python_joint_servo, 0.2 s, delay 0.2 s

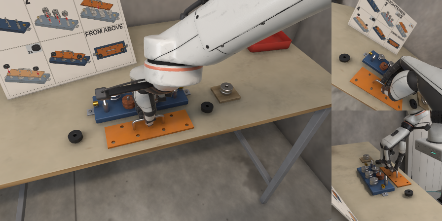R joints -34 12 123 -67 30 81, 553 248 47, 0 0 -100, 100 -8 0, 2, tips 21 53 176, 34 77 178, 8 77 178, -15 61 79, -31 59 72. Torso joints 465. Camera 139 359 507, 65 -25 -72, -36 -93 0
arm.servo_j([-0.585, 0.211, 2.153, -1.166, 0.518, 1.421])
arm.gripper.move(0.002)
arm.move_thumb(0.021, 0.053, 0.176)
arm.move_index(0.034, 0.077, 0.178)
arm.move_middle(0.008, 0.077, 0.178)
arm.move_ring(-0.015, 0.061, 0.079)
arm.move_little(-0.031, 0.059, 0.072)
torso.move(0.465)

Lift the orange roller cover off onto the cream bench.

arm.servo_j([-0.585, 0.215, 2.153, -1.173, 0.515, 1.431])
arm.gripper.move(0.009)
arm.move_thumb(0.021, 0.050, 0.176)
arm.move_index(0.033, 0.079, 0.178)
arm.move_middle(0.008, 0.080, 0.177)
